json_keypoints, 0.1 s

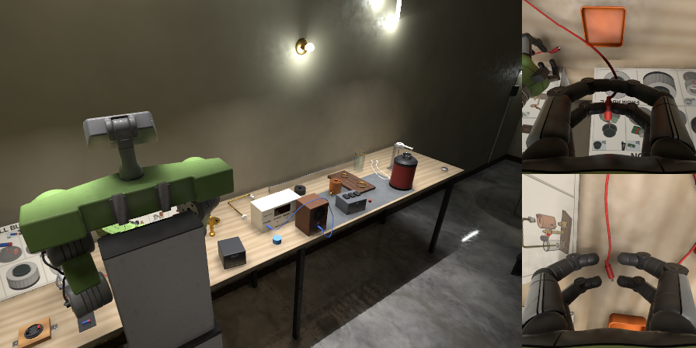R 527 66 39, 3 -16 -99, -98 -20 1, 22, tips 19 -19 130, 18 19 130, -18 19 130, -18 -19 130. L 501 266 210, 26 0 -96, 0 100 0, 0, tips 18 6 129, 18 -4 129, -18 -11 129, -18 10 129. Base. Camera -823 112 1085, 76 -47 -45, -53 -85 -1
{"right": {"points": [523.9, 85.1, 157.5, 547.7, 70.6, 38.9, 506.4, 62.2, 39.1], "thumb": [18.7, -19.4, 130.4], "index": [18.4, 18.7, 130.1], "middle": [-18.4, 18.8, 129.8], "ring": [-18.4, -18.6, 129.9]}, "left": {"points": [469.0, 266.0, 325.5, 500.5, 275.9, 209.7, 500.6, 255.9, 209.7], "thumb": [18.0, 6.3, 129.3], "index": [18.4, -3.6, 129.3], "middle": [-18.4, -10.8, 128.8], "ring": [-18.4, 10.3, 128.8]}, "base": [0.0, 0.0, 0.000]}

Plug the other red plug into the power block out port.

{"right": {"points": [524.5, 84.3, 139.0, 549.9, 71.0, 20.5, 508.4, 60.4, 20.5], "thumb": [18.7, -20.0, 130.3], "index": [18.4, 19.6, 130.3], "middle": [-18.4, 19.6, 130.1], "ring": [-18.4, -19.5, 130.2]}, "left": {"points": [469.2, 266.0, 325.5, 500.7, 276.2, 209.7, 500.7, 255.7, 209.7], "thumb": [18.1, -4.9, 120.6], "index": [18.4, 14.8, 116.1], "middle": [-18.4, 6.9, 116.8], "ring": [-18.4, -7.4, 116.9]}, "base": [0.1, 0.1, 0.000]}
